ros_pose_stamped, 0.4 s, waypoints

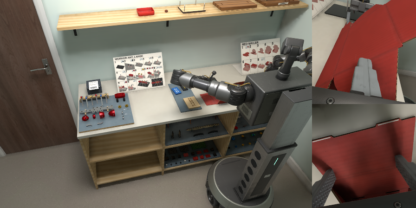R 482 -290 817, 1 33 -94, -100 3 0, 100. L 465 73 943, -4 -94 -34, -100 4 0, 0. Base. Camera -801 983 2037, 72 -20 -66, -27 -96 0
right_pose: {position: {x: 0.4817, y: -0.2905, z: 0.8170}, orientation: {x: -0.685, y: 0.709, z: 0.116, w: 0.120}}
right_gripper: {position: 0.1000}
left_pose: {position: {x: 0.4645, y: 0.0727, z: 0.9426}, orientation: {x: 0.565, y: -0.592, z: 0.398, w: 0.414}}
left_gripper: {position: 0.0000}
base: {forward: 0.0000, left: 0.0000, turn_left: 0.000}

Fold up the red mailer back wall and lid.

right_pose: {position: {x: 0.4819, y: -0.2905, z: 0.8039}, orientation: {x: -0.684, y: 0.710, z: 0.115, w: 0.121}}
right_gripper: {position: 0.1001}
left_pose: {position: {x: 0.5124, y: 0.0705, z: 0.9636}, orientation: {x: 0.545, y: -0.612, z: 0.380, w: 0.428}}
left_gripper: {position: 0.0004}
